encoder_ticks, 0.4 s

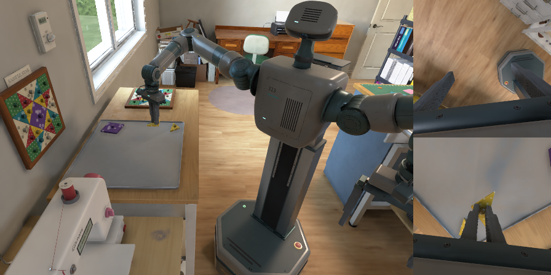R joints 54 105 -68 123 -90 74 15, 326 -582 921, -1 0 -100, 8 -100 0, 14. L joints -14 119 20 120 117 -80 36, 440 434 1119, 0 0 -100, 0 -100 0, 128. Torso joints 701. Base. Camera 954 390 1594, -60 -57 -56, -71 70 5
2657,3245,1271,3450,1026,2888,2221,14,1894,3402,2278,3413,3378,1137,2461,128,701,0,0,2048

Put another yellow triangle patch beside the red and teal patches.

2664,3369,1172,3349,1095,2802,1974,7,1893,3403,2279,3412,3379,1136,2460,128,701,0,0,2048
